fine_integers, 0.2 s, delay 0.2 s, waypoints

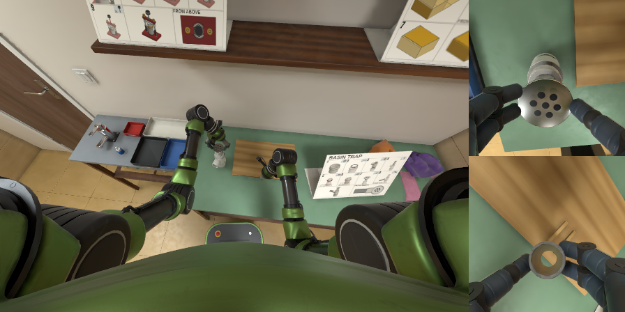R 431 -185 942, 38 -10 -92, 65 -67 35, 24, tips 0 -21 144, 12 20 147, -12 20 146. L 544 74 1006, -2 -1 -100, -32 -95 2, 48, tips 0 32 145, 12 -33 146, -12 -34 146. Base. Camera 97 -2 1764, 46 -1 -89, -2 -100 0
43090,-18489,94156,26266,11205,4612,2391,0,-2107,14439,1152,2008,14685,-1151,1980,14648,54364,7395,100589,30872,-5069,-341,4846,0,3230,14466,1152,-3282,14612,-1152,-3369,14649,0,0,0

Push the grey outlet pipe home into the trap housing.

42750,-9406,94267,19626,15345,4156,963,0,-965,14043,1152,885,14361,-1152,1012,14353,54385,7305,100565,30827,-5062,-460,3409,0,1680,14092,1151,-2050,14418,-1151,-2065,14437,52,-48,13
